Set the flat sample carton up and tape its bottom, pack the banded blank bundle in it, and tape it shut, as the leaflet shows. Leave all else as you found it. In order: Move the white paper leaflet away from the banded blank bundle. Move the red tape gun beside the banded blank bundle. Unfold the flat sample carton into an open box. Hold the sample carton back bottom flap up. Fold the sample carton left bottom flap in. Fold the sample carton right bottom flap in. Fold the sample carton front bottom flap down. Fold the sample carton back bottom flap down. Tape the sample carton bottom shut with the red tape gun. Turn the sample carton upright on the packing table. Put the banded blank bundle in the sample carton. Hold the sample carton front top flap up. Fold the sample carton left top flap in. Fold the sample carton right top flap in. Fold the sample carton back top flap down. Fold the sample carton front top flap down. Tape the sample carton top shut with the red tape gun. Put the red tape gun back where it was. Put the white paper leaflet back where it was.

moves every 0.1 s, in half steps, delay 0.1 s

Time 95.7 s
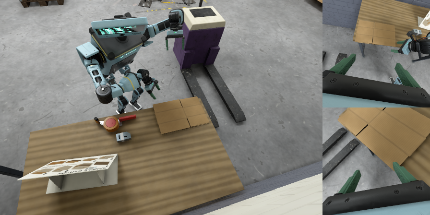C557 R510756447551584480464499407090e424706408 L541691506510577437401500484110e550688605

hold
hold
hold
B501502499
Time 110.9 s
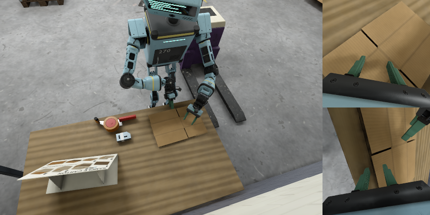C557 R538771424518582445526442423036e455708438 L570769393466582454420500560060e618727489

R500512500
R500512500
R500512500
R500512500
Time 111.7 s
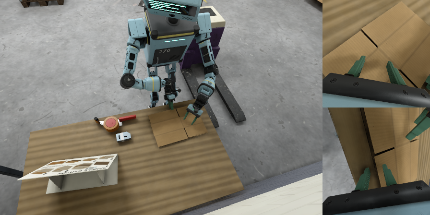C557 R538774424518582445526442423036e455710439 L571769393466582454420500560060e618727489

hold
hold
hold
R503500495501502498500 L500512500
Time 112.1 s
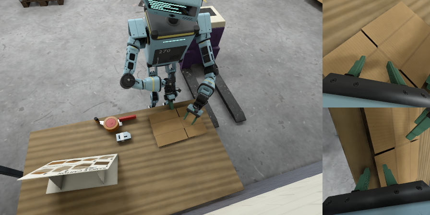C557 R538774424518582445526442423036e455710439 L570769393466582454420500560060e618727489

R504500490 L500526500
R505500489502502501500 L500532500
R506500487 L500528500
R505500484 L500518500
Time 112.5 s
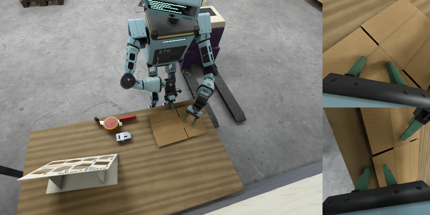C557 R539774422517582446525443422036e456709438 L571773393465581454420500560060e617728490

R506500480
R507500478
R507500478
R504492486
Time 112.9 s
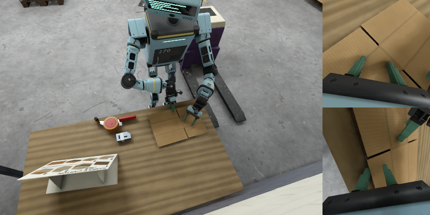C557 R540774419517583446525444421037e457709438 L570774392464581453420500560060e617728490

R504482486 L499516502
R506472487
R508464484
R509458478
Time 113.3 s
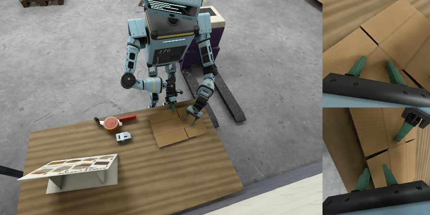C557 R540770417517583447525444421037e457707437 L571773392465581453420500560059e617728490

R511456471
R513458468e503470488
R513460464
R514466459
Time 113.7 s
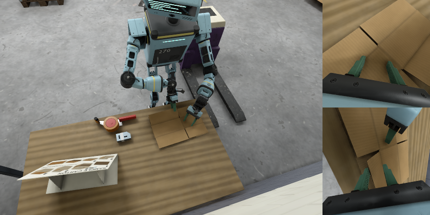C557 R542762412517583447525444421037e457701435 L571773392465581453420500559059e617728490

R513472456
R514476455
R513482456
R510488469
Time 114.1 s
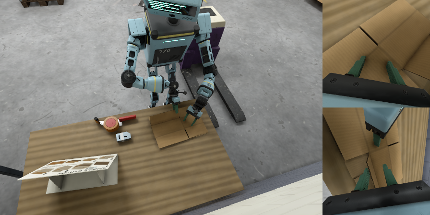C557 R544757405517583447525444421036e459698434 L571773392465581453420500559059e617728490

hold
hold
hold
R491508525
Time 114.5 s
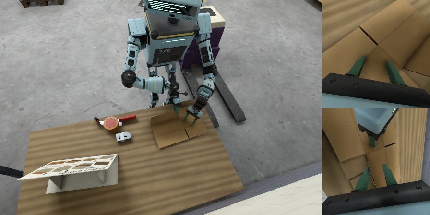C557 R545756403517583446525444421036e460698434 L571773392465581453420500559059e617728490

R480514554
R475504567
R470486559e472496504 L497510508
R451466526e454476502 L497486508
